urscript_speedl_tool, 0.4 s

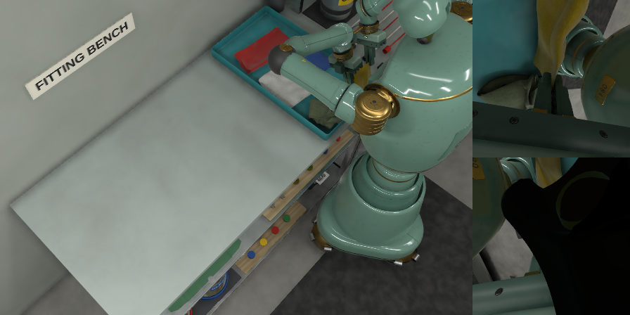R 506 1428 1222, 18 89 -42, -65 43 63, 4. L 425 1447 1135, 32 91 -27, 65 -42 -63, 3. Base. Camera 2330, 1 87 49, 100 -1 0

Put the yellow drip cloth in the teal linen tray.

speedl(in_tool([0.001, 0.048, -0.014, 0.00, 0.00, 0.00]), a=5) # right
rq_move(239) # right
speedl(in_tool([0.001, -0.044, -0.013, 0.00, 0.00, 0.00]), a=5) # left
rq_move(243) # left
set_base([0.000, 0.000, 0.000])
